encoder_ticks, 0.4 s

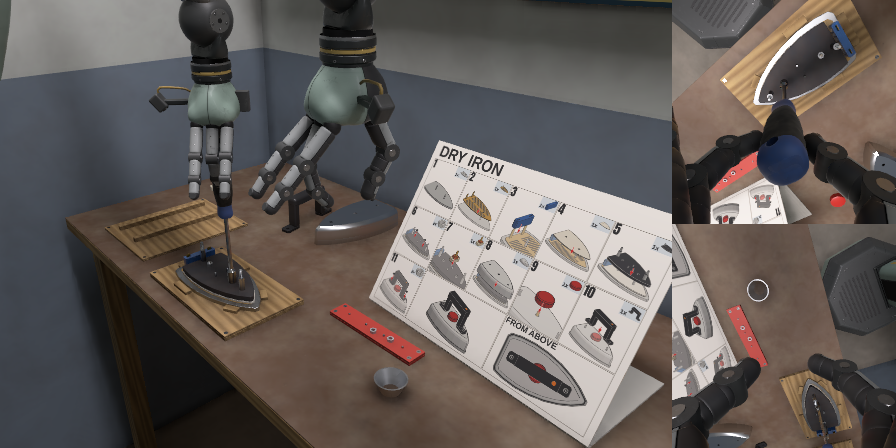R joints 125 63 -133 134 -72 3 1, 380 -311 303, 0 0 -100, -90 43 0, 36, tips 0 -28 145, 23 102 130, 0 26 146, -23 102 129. L joints 107 5 -124 105 -54 9 46, 447 -3 237, 0 -1 -100, 79 61 -1, 26, tips 0 22 145, 23 -87 141, 0 -22 146, -23 -89 140. Torso joints 900. Base. Camera -101 -686 550, 70 57 -43, 63 -78 -1
3472,2768,539,3572,1229,2087,2057,36,0,-28,145,23,102,130,0,26,146,-23,102,129,3271,2100,641,3244,1428,2150,2568,26,0,22,145,23,-87,141,0,-22,146,-23,-89,140,900,0,0,2048

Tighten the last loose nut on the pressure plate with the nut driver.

3472,2767,540,3572,1228,2087,2057,36,0,-28,145,23,102,129,0,26,146,-23,103,129,3297,2082,610,3245,1466,2172,2299,12,0,-6,131,23,-88,141,0,20,122,-23,-89,140,900,0,0,2048
